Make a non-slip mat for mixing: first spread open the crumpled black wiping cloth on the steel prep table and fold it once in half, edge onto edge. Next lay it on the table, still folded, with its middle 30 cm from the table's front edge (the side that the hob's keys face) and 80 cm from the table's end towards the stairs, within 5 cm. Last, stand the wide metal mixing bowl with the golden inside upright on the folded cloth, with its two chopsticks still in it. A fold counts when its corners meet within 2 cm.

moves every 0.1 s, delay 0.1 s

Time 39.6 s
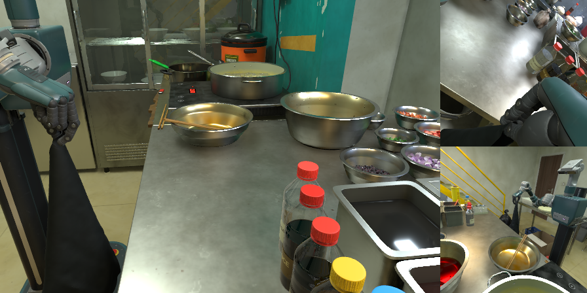C525 R423561385500600500599500511000t515543624i525550626m506549625r490543556l478541551e337564370

hold
hold
hold
hold
hold
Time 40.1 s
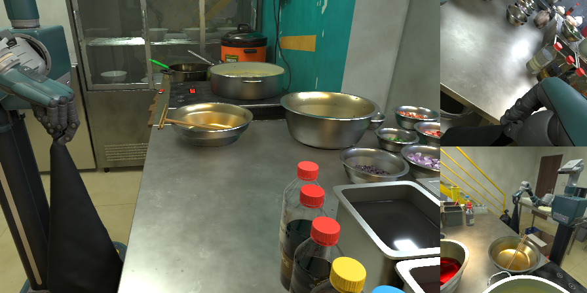C525 R423561385500600500599500511000t515543624i525550626m506549625r490543556l478541551e337564370

hold
hold
hold
hold
hold
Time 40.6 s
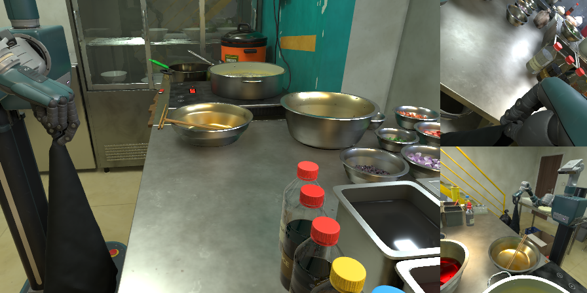C525 R423561385500600500599500511000t515543624i525550626m506549625r490543556l478541551e337564370

hold
hold
hold
hold
hold
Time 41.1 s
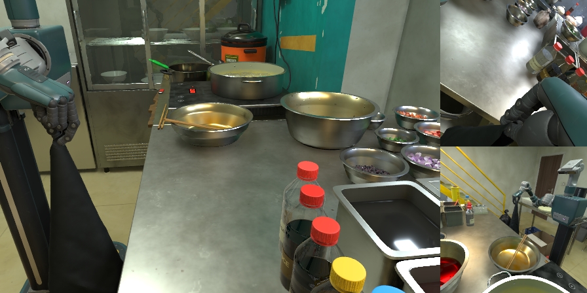C525 R423561385500600500599500511000t515543624i525550626m506549625r490543556l478541551e337564370

hold
hold
hold
hold
hold
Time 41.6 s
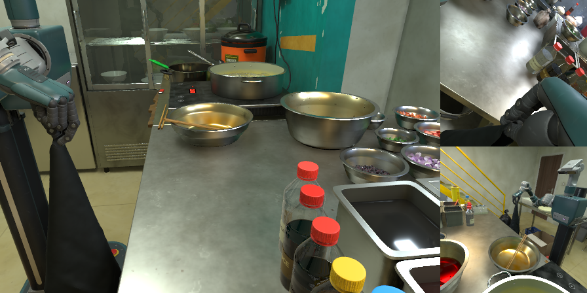C525 R423561385500600500599500511000t515543624i525550626m506549625r490543556l478541551e337564370

hold
hold
hold
hold
hold
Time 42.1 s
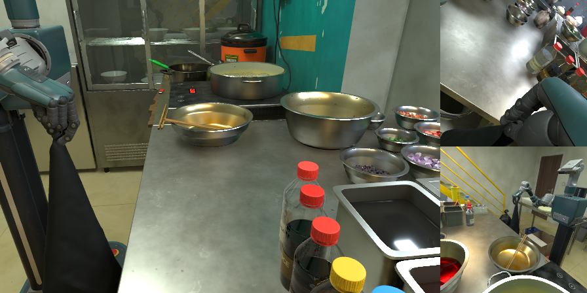C525 R423561385500600500599500511000t515543624i525550626m506549625r490543556l478541551e337564370

hold
hold
hold
hold
hold
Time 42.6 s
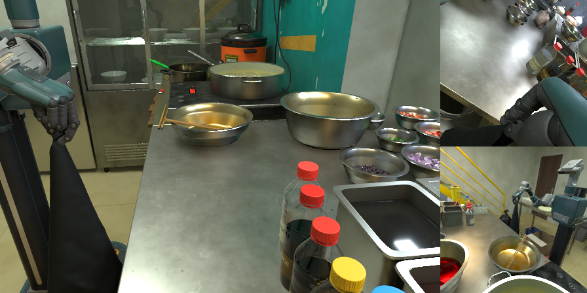C525 R423561385500600500599500511000t515543624i525550626m506549625r490543556l478541551e337564370

hold
hold
hold
hold
hold
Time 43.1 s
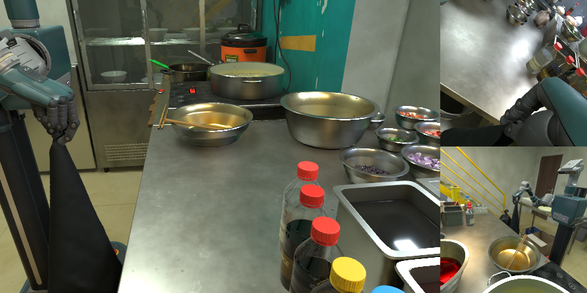C525 R423561385500600500599500511000t515543624i525550626m506549625r490543556l478541551e337564370

hold
hold
hold
hold
hold
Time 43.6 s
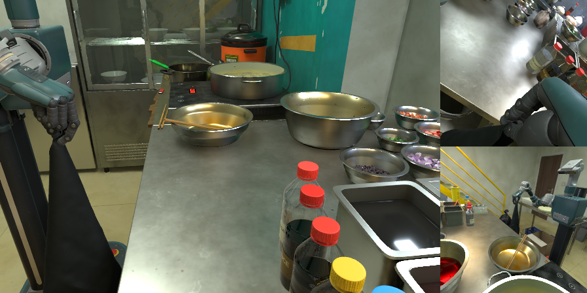C525 R423561385500600500599500511000t515543624i525550626m506549625r490543556l478541551e337564370

hold
hold
hold
hold
hold
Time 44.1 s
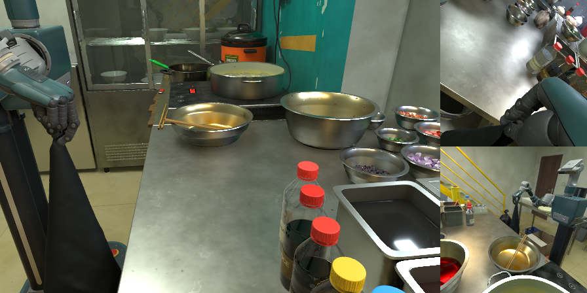C525 R423561385500600500599500511000t515543624i525550626m506549625r490543556l478541551e337564370

hold
hold
hold
hold
hold
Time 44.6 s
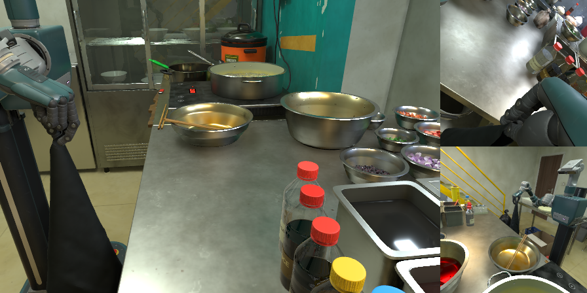C525 R423561385500600500599500511000t515543624i525550626m506549625r490543556l478541551e337564370

hold
hold
hold
hold
hold
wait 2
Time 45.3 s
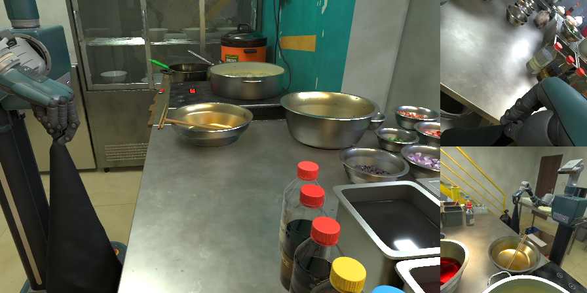C525 R423561385500600500599500511000t515543624i525550626m506549625r490543556l478541551e337564370

hold
hold
hold
hold
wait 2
R501503502
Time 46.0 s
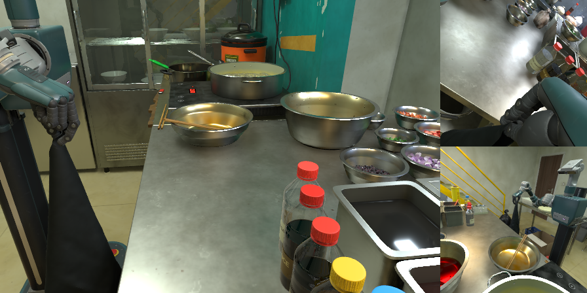C525 R423561385500600500599500511000t515543624i525550626m506549625r490543556l478541551e337564370

R502521506e490510509
R503542510e481517517
R503554513e476519522
R503555513e477517522
R504555511
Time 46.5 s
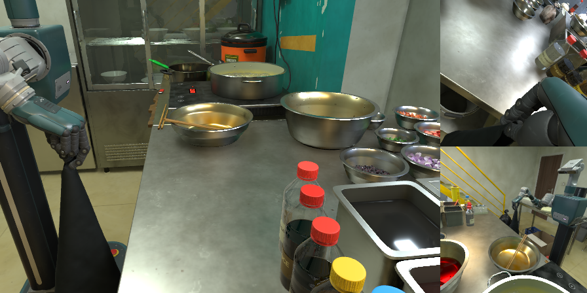C525 R424578389500600500599500511000t515543624i525550626m506549625r490543556l478541551e331569375

R506555509e478497513
R508556507e481480503
R511553505e491468491
R518541506e510468480
R525527508e525480476
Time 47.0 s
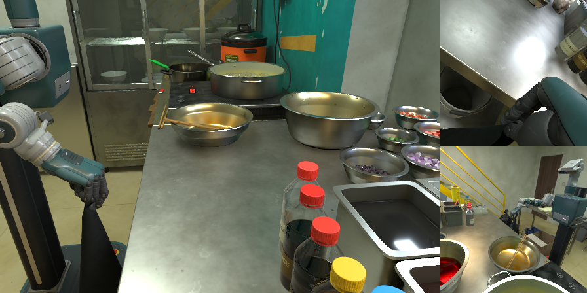C525 R428605392500600500599500511000t515543624i525550626m506549625r490543556l478541551e323564379

R530514510e534495478
R531507511
R530502511
R528500510
R527499509
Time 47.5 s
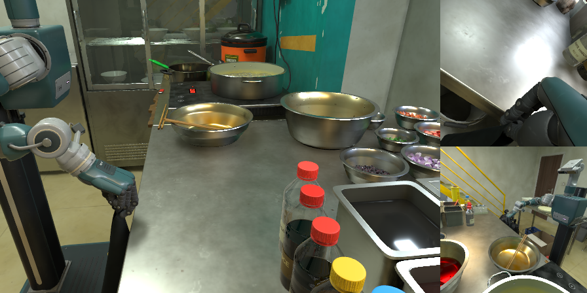C525 R444611397500600500599500511000t515543624i525550626m506549625r490543556l478541551e343559366

R526499509e535482485
R526500510e538477486
R527500510e539476488
R527499510e538479491
R527499510e537479493
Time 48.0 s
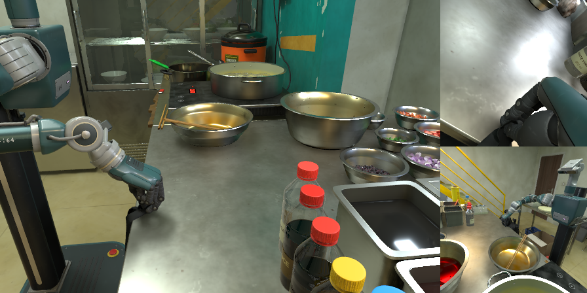C525 R458611402500600500599500511000t515543624i525550626m506549625r490543556l478541551e362548360

R526499510e538479496
R527499510e537481498
R526500510e536485500
R527499510
R532499511500500498500
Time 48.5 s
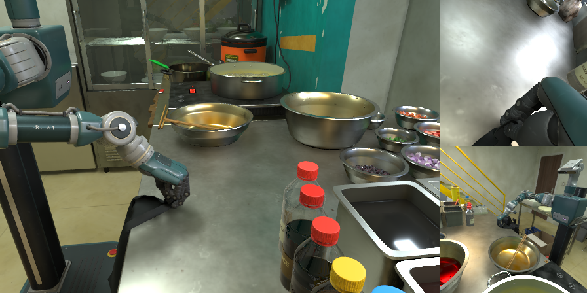C525 R471611406500600500599500511000t515543624i525550626m506549625r490543556l478541551e378541359

R539498514500499496500
R543499515500499495500
R543499515500499495500
R543498515501499495500
R542498515501499495500
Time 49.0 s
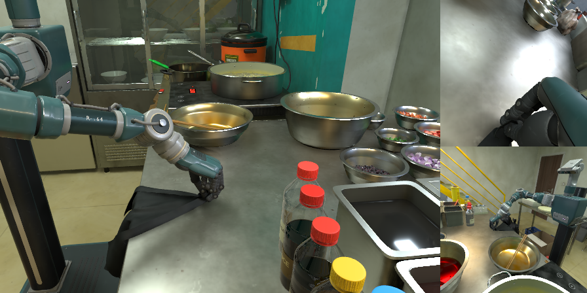C525 R494611413507600501599493513000t515543624i525550626m506549625r490543556l478541551e403536364

R543498515501499495500e537493518
R543499515500499495500e537494520
R544498515500498495500e535498521
R543498515500498495500e534501523
R543498515501499495500
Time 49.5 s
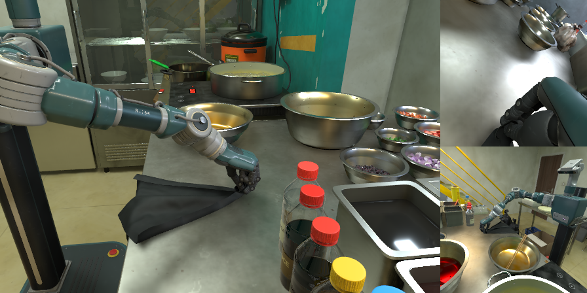C525 R517611421514599502598486516000t515543624i525550626m506549625r490543556l478541551e422534375

R543498515501499495500
R543499515500499495500
R543498515500499495500
R542499515500499495500
R540499513500499495500
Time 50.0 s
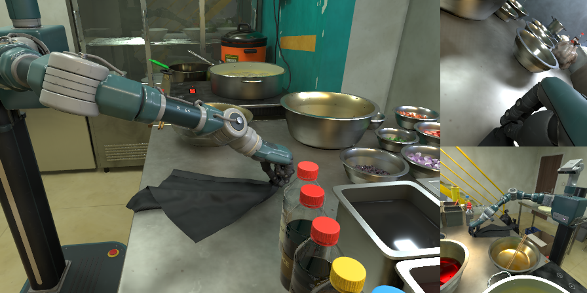C525 R540611428521598504596478517000t515543624i525550626m506549625r490543556l478541551e437536390

R533501511e524504533
R525500509500500498500
R513499505
hold
hold
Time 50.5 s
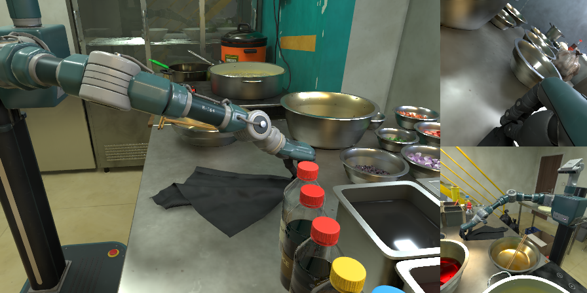C525 R552611432524597504595476518000t515543624i525550626m506549625r490543556l478541551e445537400

R498499501
hold
hold
hold
hold
hold
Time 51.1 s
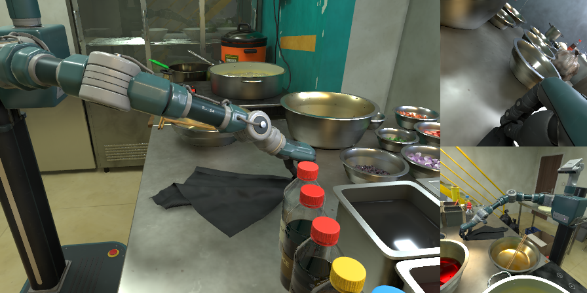C525 R552611431524597504595476518000t515543624i525550626m506549625r490543556l478541551e445538400

Rt506538478i492479490
Rt504525487i496490495m500492494r500499502l500499501
Rt501497498i500509500m501512500r500499504l501499503
Rt500476500i499520500m500521500r500497507l501498507
Rt499472501i499521500m499526501r500498508l500499505
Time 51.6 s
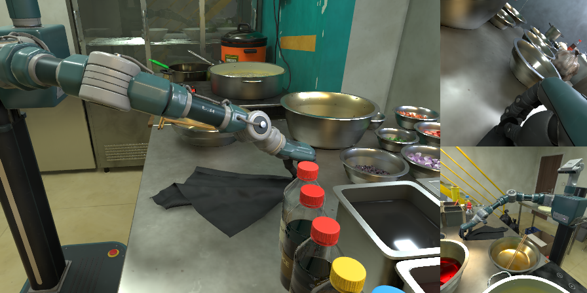C525 R552611431524597504595476518005t516539623i525558626m507560624r490541560l479540554e445538400

Ri499520499r500499505
Rt500491500i499510499m500508500r500500502l500500502
Rt500495500m500501500r500500501
Rr500500501
Rl501500501
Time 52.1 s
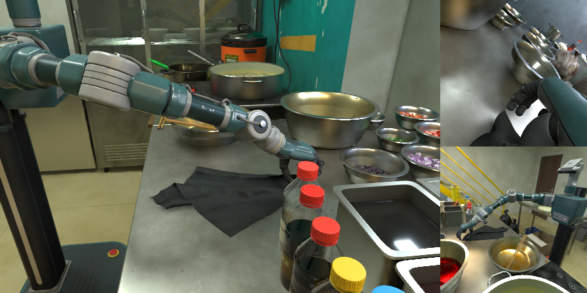C525 R552611431524597504595476518044t515518624i523577625m506577625r490540566l478539558e445537400

R496497501
R490480499499497503500t500496500l500500501
R481461496499494505500t500498500
R472456493498489506500t500501500
R466466489498485505500
R463478486498481504500t500502500
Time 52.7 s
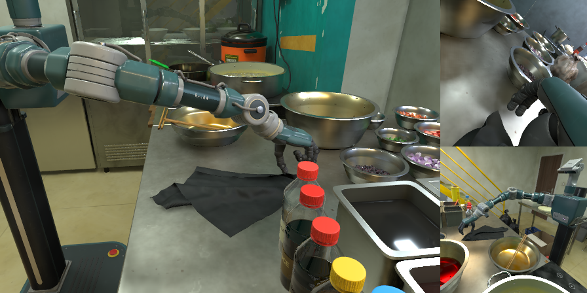C525 R545599430518598504595481526047t515515624i523577625m506577625r490540566l478539559e439531393

R460486483498480504500
R458490482497480504500e473505473
R458491481497480504500e475503477
R460491480498479504500
R463493478498479504500
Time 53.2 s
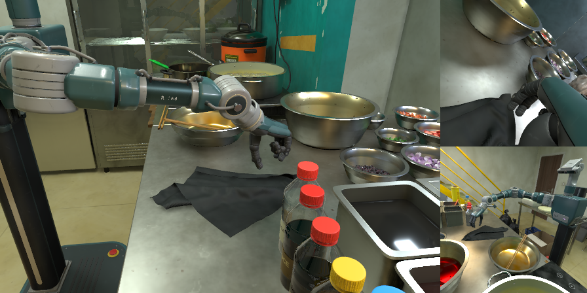C525 R525592421510599504582489556045t515517624i523577625m506577625r490540566l478539559e425532378

R467497475498479503500
R472500473498480503500
R477502471498480503500
R481504471498479502500
R486507468498479501500
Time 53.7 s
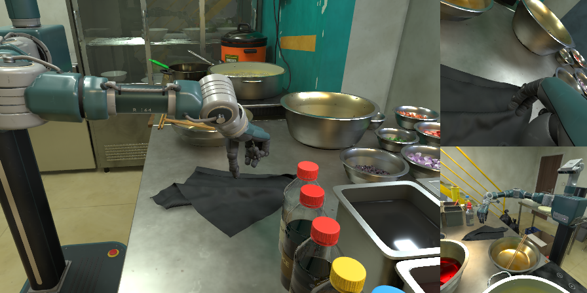C525 R509591406503600503554495584045t515517624i523577625m506577625r490540566l478539559e417536371

R489509466498480501500
R491510465498480501500e517504511
R492510465498480501500e522505515
R493511464497479501500e527506521
R493511466497481501500e529508524
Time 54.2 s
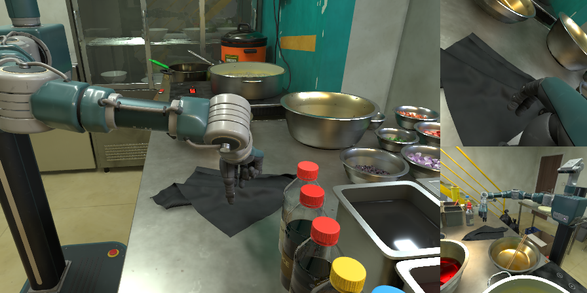C525 R504596388501600502521498598045t515517624i523577625m506577625r490540566l478539559e424538377

R495506479498488500500
R497501493499495500500
hold
hold
hold
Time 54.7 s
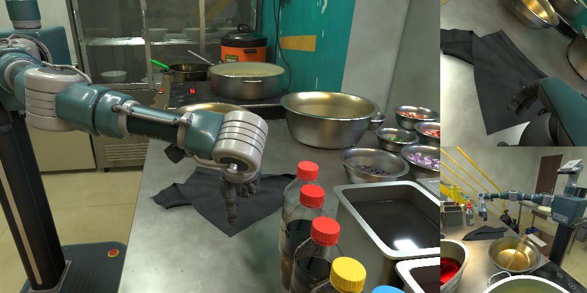C525 R503598380500600500506500600045t515517624i523577625m506577625r490540566l478539559e429539381

hold
R498499501
R497499501
hold
hold
hold
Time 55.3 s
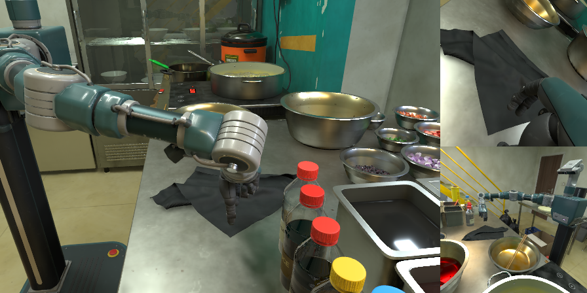C525 R503598380500600500506500600045t515517624i523577625m506577625r490540566l478539559e428539380

R498510507500501500500
R498521511500502500500
R498526511500503500500
R498524508
R498521505
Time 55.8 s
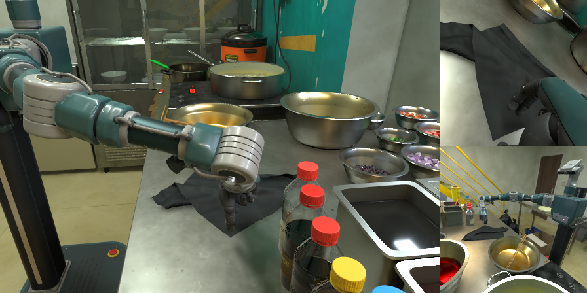C525 R503606383500600500509500600045t515517624i523577625m506577625r490540566l478539559e427542380

R498518503
R498510501
hold
R498500501t500502500i500499500m500498500
Rt500504500i500496500m500496500
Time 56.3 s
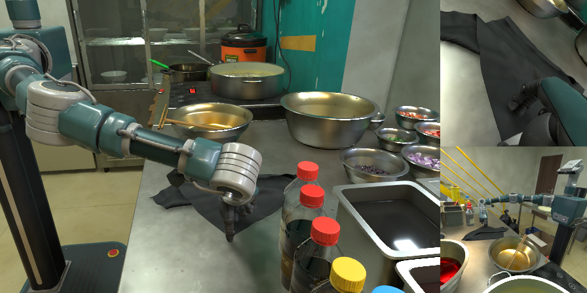C525 R502612384500600500509500600045t515517624i523577625m506577625r490540566l478539559e428546380

Rm500496500
Rt500504500i500496500m500496500
Rt500504500i500497500m500496500
Ri500497500m500496500
Rt500504500i500497500m500496500
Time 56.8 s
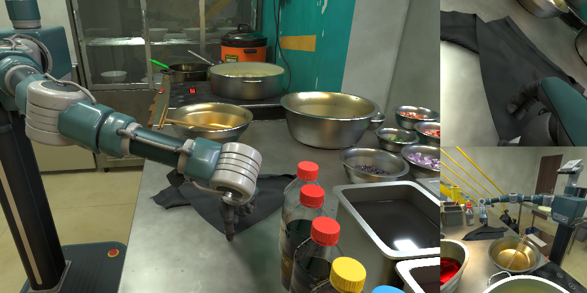C525 R502612384500600500509500600035t515520624i523571625m506570625r490540566l478539559e428546380

Rt500504500i500497500m500496500
Rt500505500m500496500
Rt500505500i500497500m500496500
Rt500505500i500497501m500496501
Rt500506500m500496501
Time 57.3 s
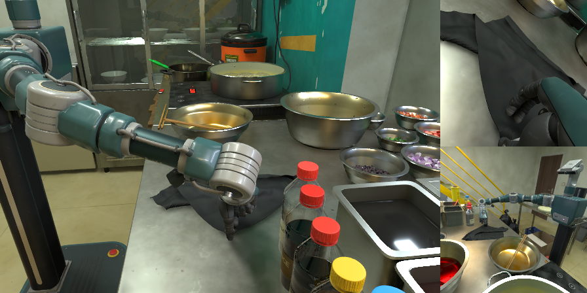C525 R502612384500600500509500600026t515524625i523567625m506564625r490540566l478539559e428546380

Rt500506500i500496500m500495500
Rt500505500i500495500m500494500
Rt500505500i500495500m500494500
Rt500505500i500495500m500495500
Rt500506500i500495500m500494500
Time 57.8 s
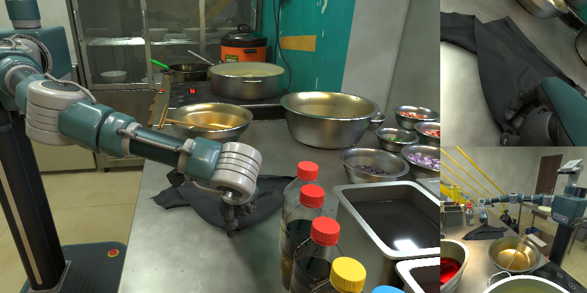C525 R502612384500600500509500600013t515530625i523560625m506556626r490540566l478539559e428546380

Rt500506500i500495500m500494500
Rt500507500i500495500m500494500
Rt500508499i500495500m500494499
Rt500508499i500495500
Rt500509499i500494499
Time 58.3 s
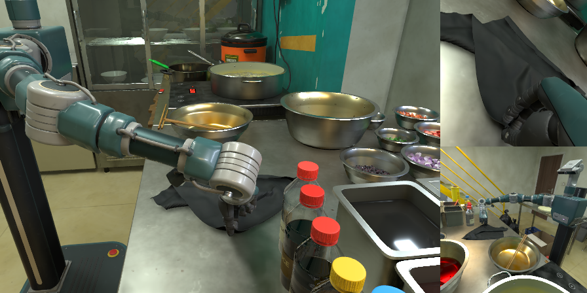C525 R502612384500600500509500600000t515536625i524552626m506549626r490540566l478539559e428546380

Rt500509499i500494499
Rt501512496i499496498m500495497
Rt503527489i496489495m498487493r500500498l501500498
Rt505541479i494483492m497481488r500500497
Rt506545475i494481491m496480487l501500497
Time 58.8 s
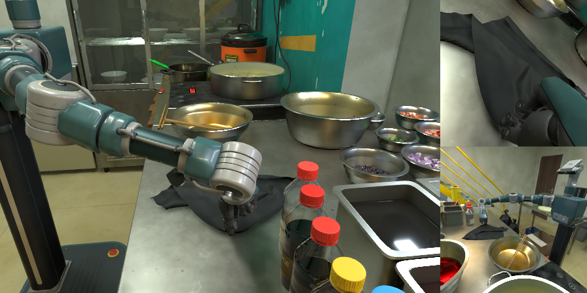C525 R502612384500600500509500600000t515537626i523548625m508548626r490540564l479539558e428545380

Rr500500497
Rt506545475r500500497l501500498
Rr500500497l500500498
Rr500500497l500500498
R499498502l500500498
R498479507r500501497l500501498
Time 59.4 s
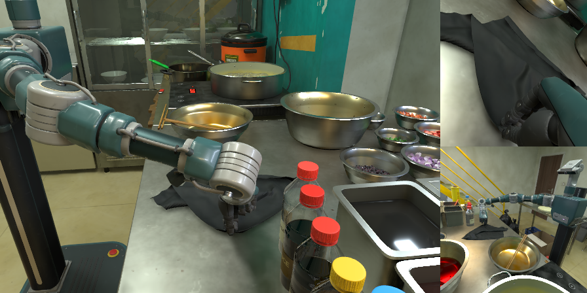C525 R502612384500600500509500600000t515538626i524548625m506548626r490540559l479539554e428545380

R497458512l500501498e490481491
R496443515e490474490
R496442515r499501499l500501499
R497444515l500501499
R497444514r500501499
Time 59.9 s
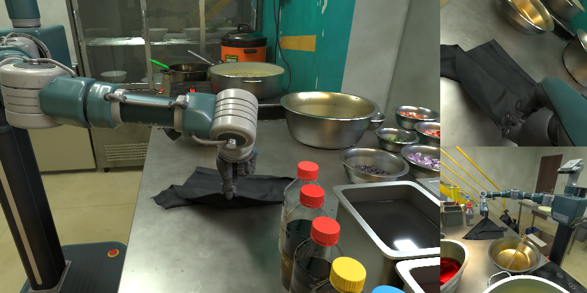C525 R502590390501600500509500600000t515538626i524548625m506547626r490541557l478541552e423536376

R496444514r500501499l500501499
R496444514e502480503
R492445513r500501499e499479502
R489445512500501500500
R484452509500505500500
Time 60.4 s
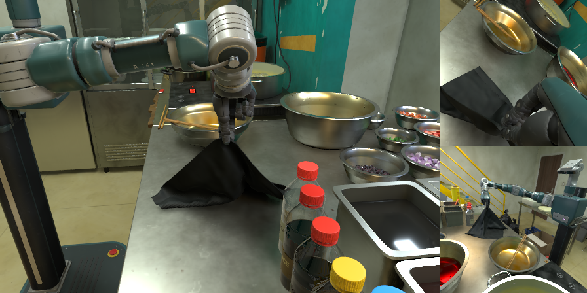C525 R500562396500600500509500600000t515538626i524548625m506547626r490542556l478542551e422527376

R482461506500510500500
R481469504500515501500
R481473503501518501500
R480476502501519500500
R477478500500520500500
